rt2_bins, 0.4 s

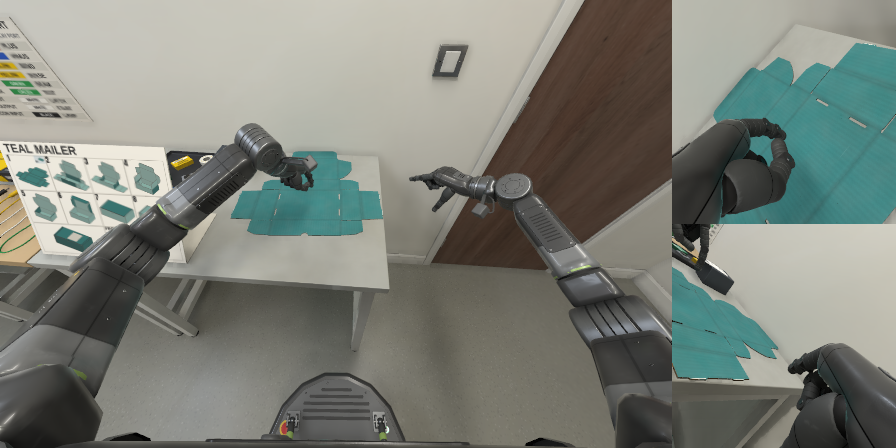R 626 -267 930, 37 37 -85, 60 60 53, 72, tips 15 -12 123, 15 106 124, 6 44 75, -10 40 67, -21 39 59. L 587 114 952, -5 2 -100, -95 31 5, 0, tips 33 -78 95, 29 -110 121, 6 -40 64, -10 -38 59, -22 -37 55. Base. Camera 93 0 1384, 67 1 -75, 1 -100 0

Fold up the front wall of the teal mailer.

0 128 128 128 128 128 128 64 128 128 128 128 128 128 128 128 128 128 128 128 128 128 128 141 121 100 129 128 122 255 128 128 128 128 128 128 128 128 128 128 128 128 128 128 128 128 128 128
